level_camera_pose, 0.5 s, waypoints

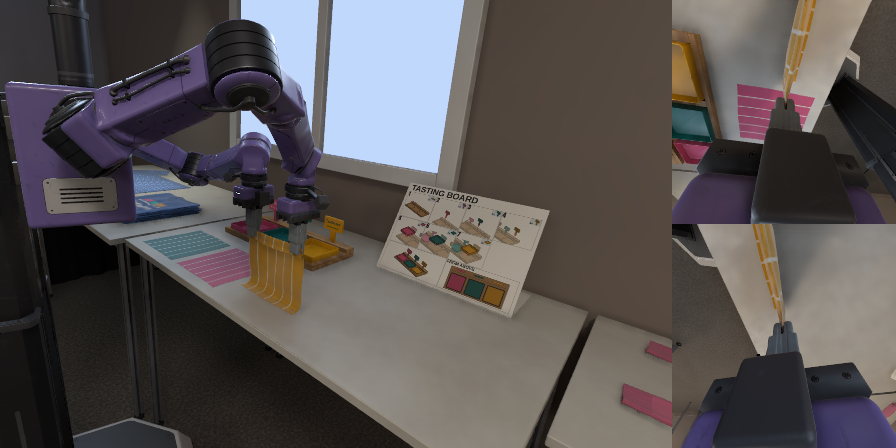R -68 316 826, 0 100 0, 67 0 74, 2. L -195 320 939, 0 100 0, -67 0 -74, 2. Base. Camera 473, 2 29 96, 100 -8 0
R483579456500600500567500574002 L451580485500600500433500426002 B500500500

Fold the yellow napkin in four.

R489588464500600500567500574000 L458589492500600500433500426000
